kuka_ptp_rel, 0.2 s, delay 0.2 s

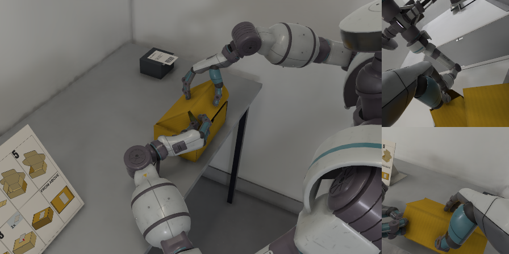R joints 42 66 -19 126 61 -69 48, 607 -295 977, -7 30 -95, 100 1 -7, 85, tips 22 6 153, 30 105 154, 6 117 154. L joints 48 13 -36 92 -54 78 33, 557 -184 966, 12 -99 -2, 91 12 -40, 0, tips 22 -48 153, 29 -68 155, 6 -61 152. Torso joints 473. Base. Camera 156 753 1810, 32 -69 -65, -89 -45 4

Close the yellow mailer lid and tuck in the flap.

R: PTP_REL {A1 0.00, A2 -0.01, A3 0.00, A4 -0.05, A5 0.03, A6 0.02, A7 -0.04}
R: GRIP(69.7)
L: PTP_REL {A1 0.03, A2 -0.02, A3 -0.02, A4 -0.05, A5 0.00, A6 0.00, A7 -0.01}
L: GRIP(14.0)
L: SET_thumb({thumb_x -0.2, thumb_y 4.1, thumb_z -0.6})
L: SET_index({index_x -1.7, index_y -6.0, index_z 0.6})
L: SET_middle({middle_x 0.2, middle_y -4.6, middle_z 0.0})
